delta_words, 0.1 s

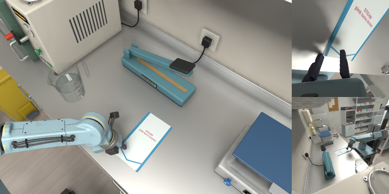R -94 763 277, 38 92 5, 92 -38 11, 44. Base. Camera 799, -1 84 54, 100 1 0

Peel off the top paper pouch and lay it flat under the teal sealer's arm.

R left 2 up 10 tipaway 1 tipright 9 B500500500
